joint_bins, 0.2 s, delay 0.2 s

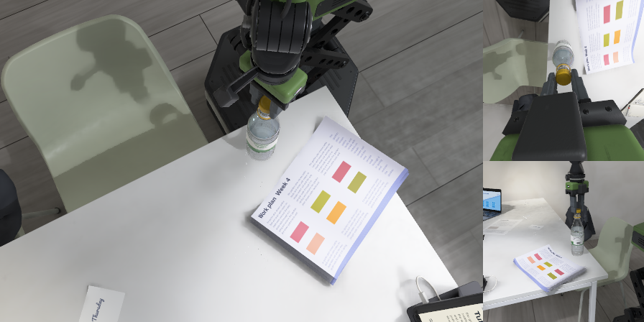R joints -56 39 -14 91 -13 50 -144, 311 342 976, 0 0 -100, -34 94 0, 30. Torso joints 231. Camera 515 605 1671, -16 -26 -95, -88 47 1

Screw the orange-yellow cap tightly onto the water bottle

128 131 128 129 128 125 128 0 128
